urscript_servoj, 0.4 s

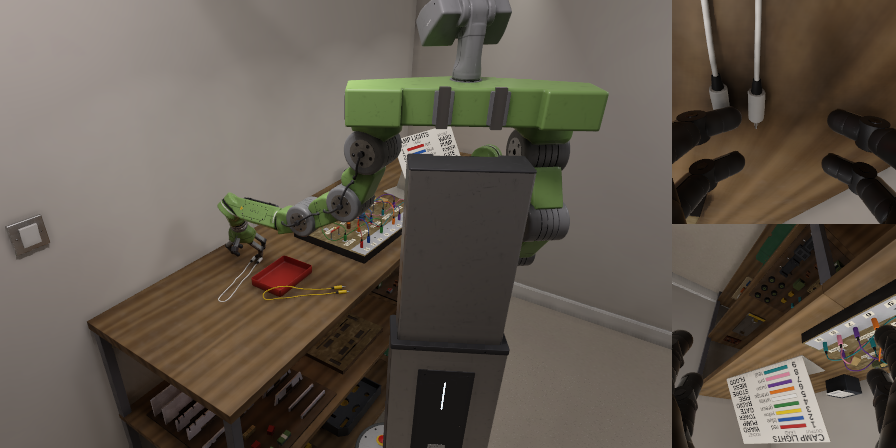R joints -10 -27 51 107 39 -117 -51, 500 -122 223, 57 10 -82, -17 98 0, 126, tips 19 -74 146, 18 74 147, -18 74 146, -18 -74 147. L joints 63 22 24 42 51 -97 -132, 414 645 24, 39 -5 -92, 12 99 0, 58, tips 18 37 138, 18 -37 138, -18 -37 138, -18 37 138. Torso joints 822. Base. Camera -1040 197 921, 88 8 -47, 8 -100 0
servoj([-0.1768, -0.4738, 0.8872, 1.8618, 0.6817, -2.0442, -0.8849]) # right
rq_move(0) # right
set_thumb([0.019, -0.074, 0.146]) # right
set_index([0.018, 0.074, 0.147]) # right
set_middle([-0.018, 0.074, 0.146]) # right
set_ring([-0.018, -0.074, 0.147]) # right
servoj([1.0962, 0.3821, 0.4261, 0.7366, 0.8918, -1.6883, -2.3106]) # left
rq_move(139) # left
set_thumb([0.018, 0.037, 0.138]) # left
set_index([0.018, -0.037, 0.138]) # left
set_middle([-0.018, -0.037, 0.138]) # left
set_ring([-0.018, 0.037, 0.138]) # left
set_torso([0.822])
set_base([0.000, 0.000, 0.0000])

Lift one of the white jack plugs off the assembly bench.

servoj([-0.1793, -0.4711, 0.8872, 1.8585, 0.6798, -2.0446, -0.8829]) # right
set_middle([-0.018, 0.074, 0.147]) # right
set_ring([-0.018, -0.074, 0.146]) # right
servoj([1.0826, 0.2442, 0.4987, 0.8375, 0.9008, -1.7212, -2.2693]) # left
set_thumb([0.019, 0.037, 0.138]) # left
set_index([0.018, -0.037, 0.137]) # left
set_middle([-0.018, -0.037, 0.137]) # left
set_ring([-0.018, 0.037, 0.137]) # left
